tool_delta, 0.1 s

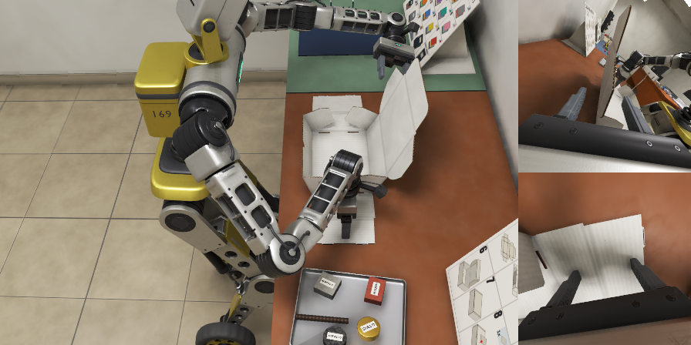R 133 1206 919, 1 100 0, -5 0 -100, 90. L 305 1059 1302, -13 19 -97, -93 -37 5, 64. Base. Camera 1221, -6 74 67, 100 7 0

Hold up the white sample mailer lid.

R499501513500499500501 L500498522500500500500 B500500500
